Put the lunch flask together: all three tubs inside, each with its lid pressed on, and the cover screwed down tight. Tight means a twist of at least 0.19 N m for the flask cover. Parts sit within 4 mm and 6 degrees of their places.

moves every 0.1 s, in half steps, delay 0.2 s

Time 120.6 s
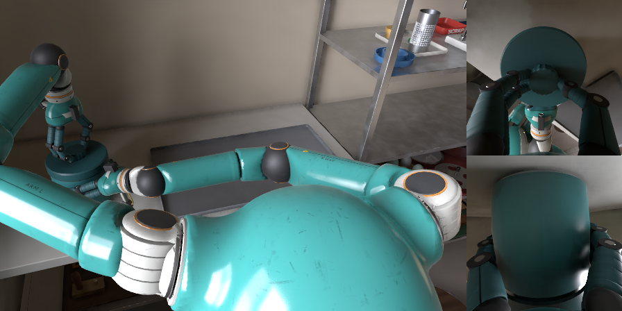C537 R409659433415535540458500409126t500419642i512572647m488574646e533631421 L406637436500600500550500587037t500527644i512473646m488473646e398599365

L501504502500530500500
L499506503500530500500
L501506502500530500500
L501506502502530499500
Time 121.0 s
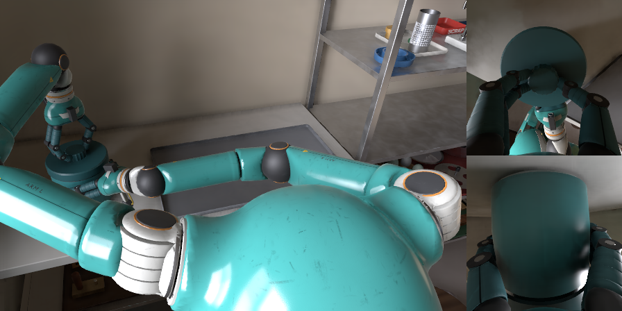C537 R409659433415535539458500409126t500419642i512572647m488574646e533631421 L406637436500600499568500574037t500527644i512473646m488473646e398599365

L501506502502532499500
L501504502500532500500
L501506502500530500500
L501506502500530500500
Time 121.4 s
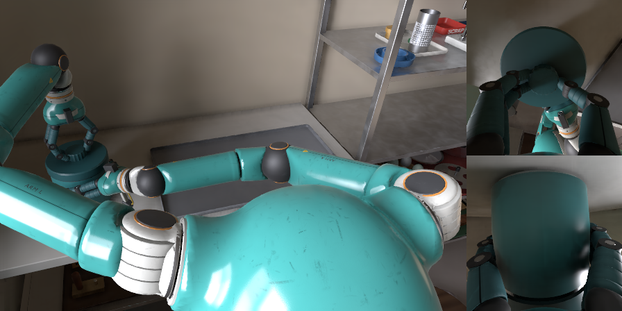C537 R409659433415535540458500409126t500419642i512572647m488574647e533631421 L406638436500600500583500556037t500527644i512473646m488473646e398599365

L501504502500530500500
L501504502499530498500
L501506502499530498500
L501506502500530500500
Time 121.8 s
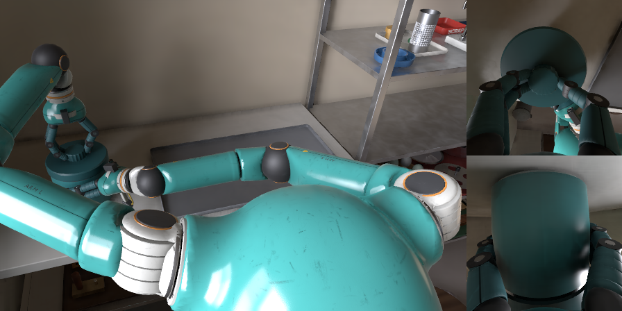C537 R409659433415535540458500409126t500419642i512572647m488574647e533631421 L406638436500600500593500536037t500527644i512473646m488473646e398600365

L501506502500532500500
L501504502500532500500
L501504502500526500500
R500500500500500500500 L500500500500496500500
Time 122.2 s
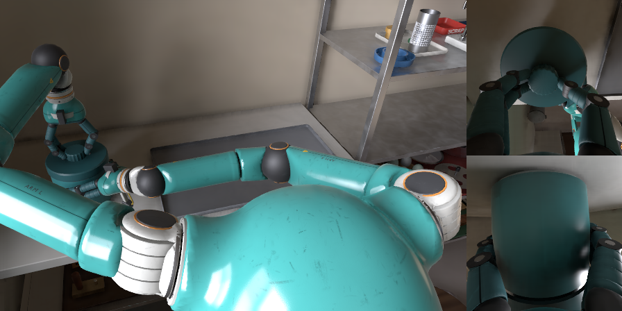C537 R409659433415535540458500409126t500419642i512572647m488574647e533631421 L406638436500600500599500515037t500527644i512473646m488473646e398600365

L500500500500486500500
hold
hold
hold
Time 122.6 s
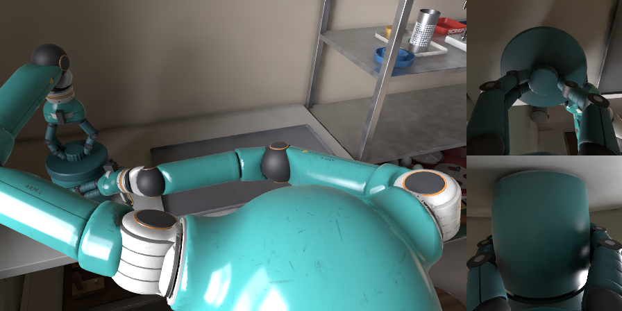C537 R409659433415535540458500409126t500419642i512572647m488574647e533631421 L406638436499600500599501516037t500527644i512473646m488473646e398600365

L501500502500500500500
L501500502500502500500
L500502500500502500500
L498502501500502500500
L500500500500502500500
L500500500500504500500
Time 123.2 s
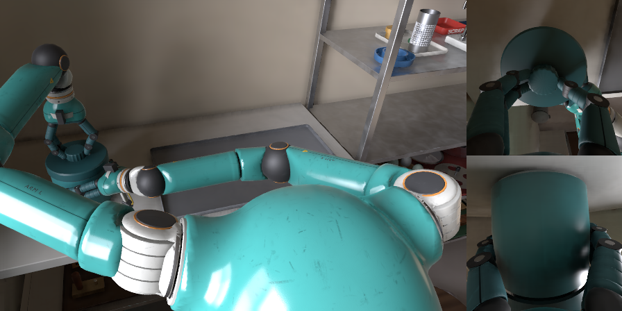C537 R409659433415535540458499409126t500419642i512572647m488574647e533631421 L406638436499600500599501514037t500527644i512473646m488473646e398600365

hold
L500502500500504500500
L500502500500504500500
L500500500500504500500
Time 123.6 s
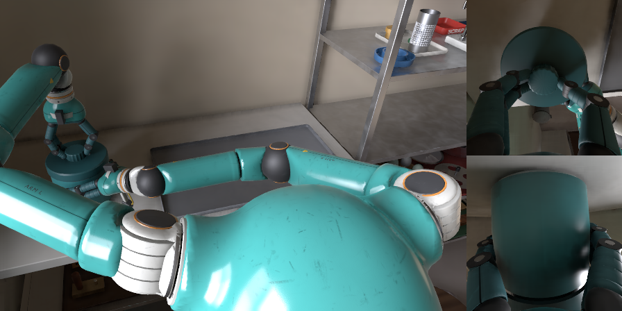C537 R409659433415535540458499409126t500419642i512572647m488574647e533631421 L406638436499600500599501513037t500527644i512473646m488474646e398600365

L500500500500504500500
hold
hold
Rt500508504i500492503m500491503 Lt500484495i500513496m500513496
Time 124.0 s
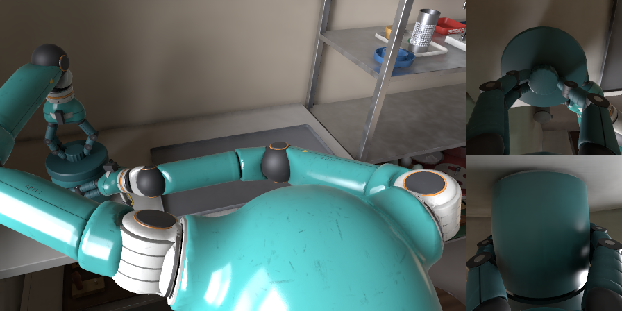C537 R409659433415535540458499409126t500418642i512573647m488574646e533631421 L406638436499600500599501511038t500528645i512472646m488473646e398600365

Rt500501500i500500501m500500501 Lt500499500i500501500m500501500
Rt500499500i500502500m500502500 Lt500501500i500499500m500499500
Rt500498499i500502499m500502499 Lt500503500i500498500m500498500
Rt500496498i500503498m500502498 Lt500503500i500497500m500497500
Rt500494496i500507495m500507495 Lt500508500i500492500m500491500
Rt500489491i500516489m500515489 Lt500516501i500484500m500483500
Rt500485487i500522486m500521486 Lt500522501i500479500m500478500
Rt500489490 Lt500517500
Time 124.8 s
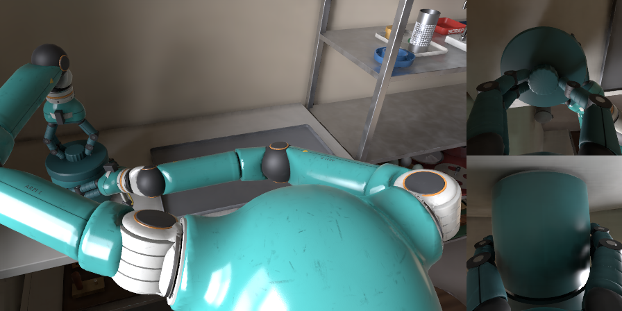C537 R409659434415535540458500409126t500413639i512578644m488580643e533631421 L406638436499600500599501510051t500534645i512466647m488467647e398600365

Rt500494495m500510494
Rt500499499i500504497
Lt500501500
hold
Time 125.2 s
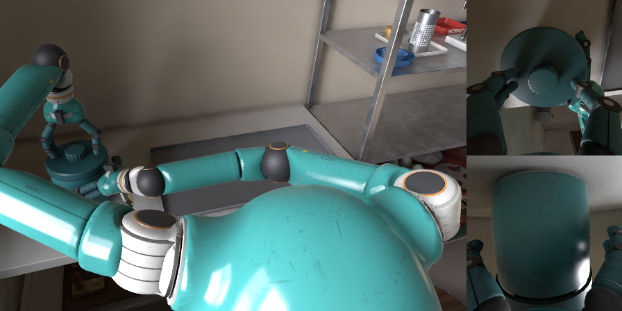C537 R409659433415535540458500409126t500400628i512598632m488599631e533631421 L406638436499600500599501510089t500554645i512448647m488447647e398600365

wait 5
L501496502
L501490502
R502500499 L500484500
R507498497 L499476498
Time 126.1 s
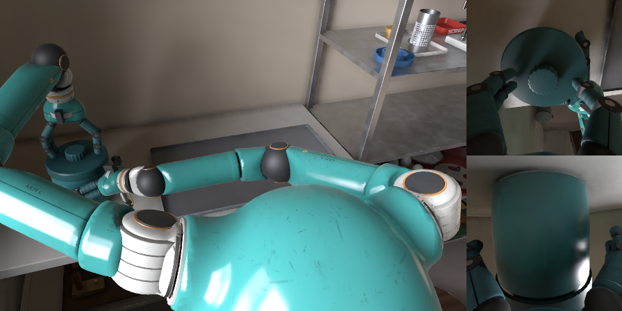C537 R409659433415535540458500409126t500401628i512599631m488599631e533631421 L406637436499600500599501510090t500554645i512448647m488447647e398600365

R515494495 L500470500
R523490492 L500464500e506480508
R528488489 L500460500e507470506
R534486484 L499458498e507468501
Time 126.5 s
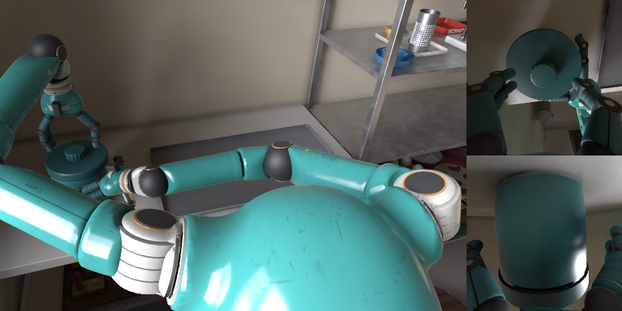C537 R412658432415535540458500409126t500401628i512599631m488599631e535632424 L406630436499600500600501510090t500554645i512447647m488447647e399597366

R542486480 L499462498e507474506
R547482478 L500468500e507476506
R551480476 L501476502e506480504
R551478476 L501480502e504490505
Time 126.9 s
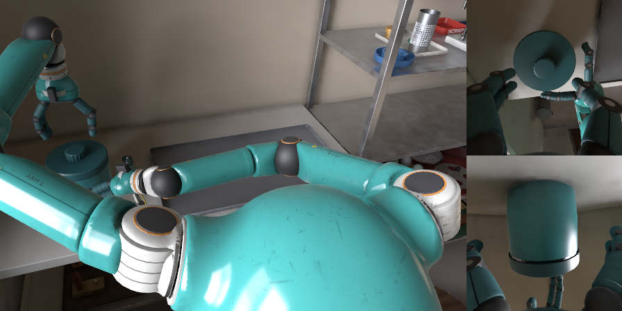C537 R421655428415534540458500409126t500401628i512599631m488599631e542632429 L406622436499600500599501510090t500554645i512447647m488447647e400591367

R547478478 L500488500
R544482481 L500496500
R537486485
R529488486
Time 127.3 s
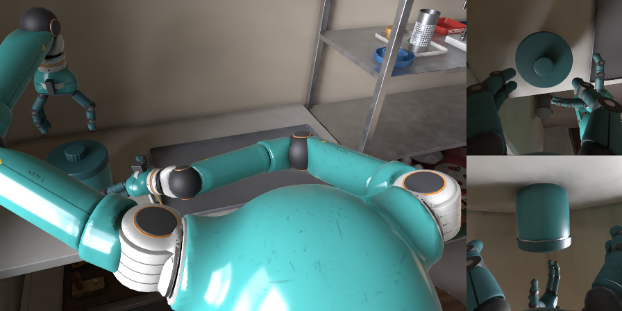C537 R432650423415534540458500409126t500401628i512599631m488599631e548631434 L406619436499600500599501510090t500554645i512447647m488447647e401590367

R523492489
R516494492
R509496496
R504498498
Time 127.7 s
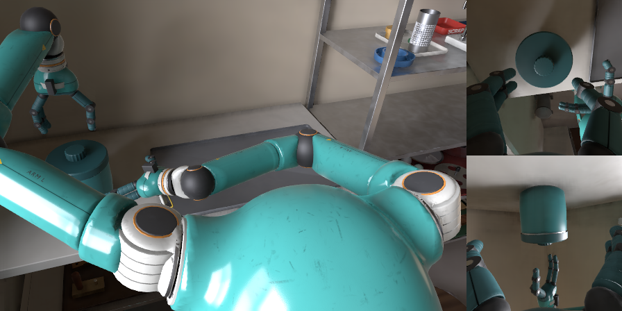C537 R437648420415535540458500409126t500401628i512599631m488599631e551631436 L406619436499600500599501510090t500554645i512447647m488447647e401590367

hold
hold
hold
hold
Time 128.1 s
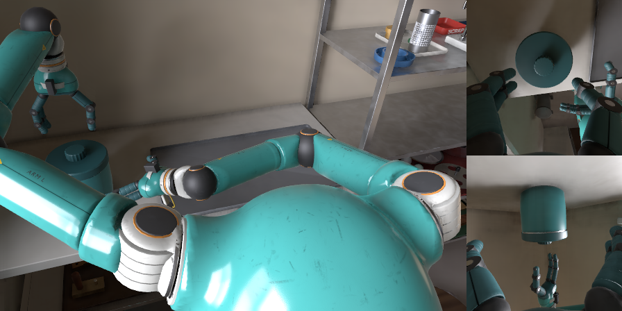C537 R438648420415535540458500409126t500401628i512599631m488599631e552631436 L406619436499600500599501510090t500554645i512447647m488447647e401590367

hold
hold
hold
hold
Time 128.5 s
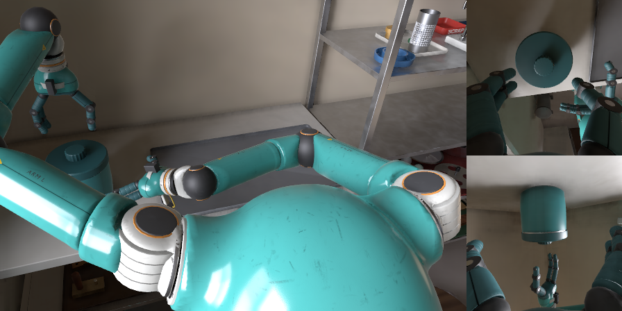C537 R438648420415535540458500409126t500401628i512599631m488599631e552631436 L406619436499600500599501510090t500554645i512447647m488447647e401590367

hold
hold
hold
hold
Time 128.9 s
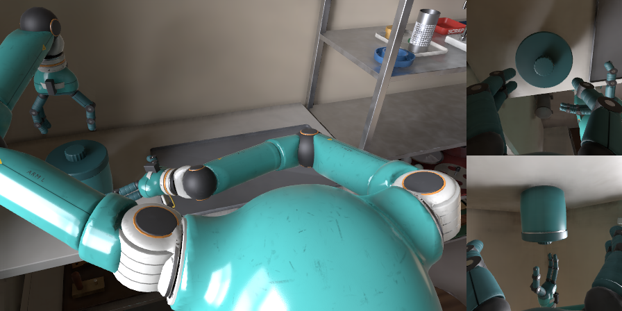C537 R438648420415535540458500409126t500401628i512599631m488599631e552631436 L406619436499600500599501510090t500554645i512447647m488447647e401590367

done
